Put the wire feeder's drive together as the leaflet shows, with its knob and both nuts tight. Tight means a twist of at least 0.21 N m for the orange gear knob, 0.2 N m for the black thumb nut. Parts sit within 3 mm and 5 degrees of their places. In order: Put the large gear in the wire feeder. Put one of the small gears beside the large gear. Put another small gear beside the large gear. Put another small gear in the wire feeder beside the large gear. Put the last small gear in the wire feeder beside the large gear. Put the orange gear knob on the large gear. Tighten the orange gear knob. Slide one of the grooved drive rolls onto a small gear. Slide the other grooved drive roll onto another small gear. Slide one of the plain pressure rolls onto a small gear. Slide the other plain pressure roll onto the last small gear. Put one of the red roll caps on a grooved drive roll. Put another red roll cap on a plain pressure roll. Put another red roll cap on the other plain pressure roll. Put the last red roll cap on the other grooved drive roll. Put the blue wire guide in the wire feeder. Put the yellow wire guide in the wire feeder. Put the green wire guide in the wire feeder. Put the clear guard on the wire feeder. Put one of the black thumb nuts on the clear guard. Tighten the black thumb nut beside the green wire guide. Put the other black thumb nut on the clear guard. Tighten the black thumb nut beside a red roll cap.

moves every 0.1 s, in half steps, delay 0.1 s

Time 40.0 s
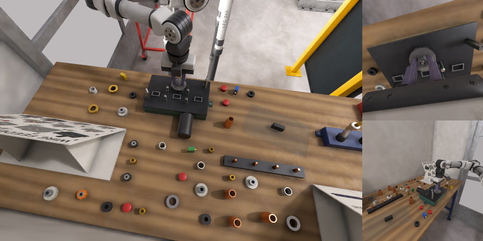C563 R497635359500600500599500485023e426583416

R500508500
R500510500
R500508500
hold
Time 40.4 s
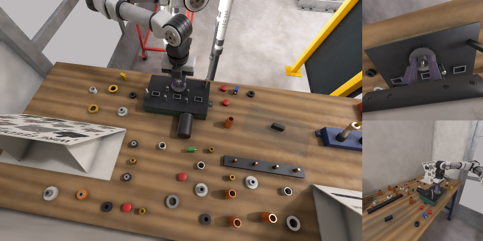C563 R497638359500600500599500485023e426584416

hold
R500498500
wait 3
R500500500500500500510
R500500500500500500508
hold
hold
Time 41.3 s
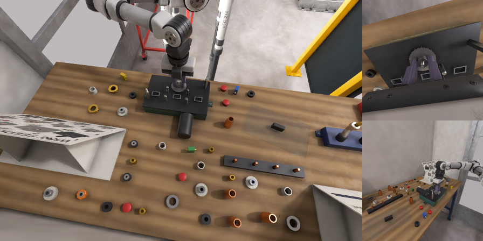C563 R497638359500600500599500485031e426584416

hold
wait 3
R500474500
R498446500500500500511
R484430494500504500500
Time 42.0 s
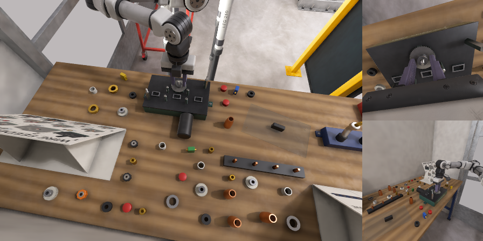C563 R496632359500600500599500485031e426582416

R464428487500508500500
R439444476500508500500
R421468466500508500500e495478536
R409486463500510500500e497468542
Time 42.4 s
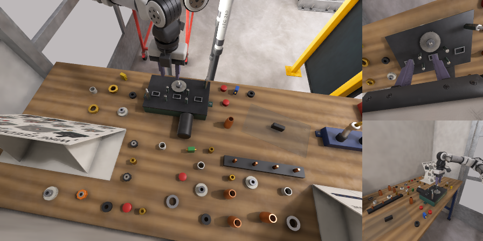C563 R484620354501600500598499479042e426576422

R405494461500510500500e497482532
R405498461500510502500
R407500461500510502500
R407498463500510500500
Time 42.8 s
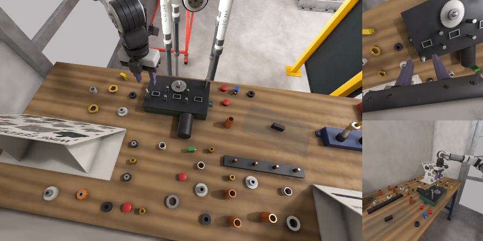C563 R466620347500600500596500473042e425574427

R407500463500510500500
R409512463498510502500
R415526462498510502500
R439552474500510502500
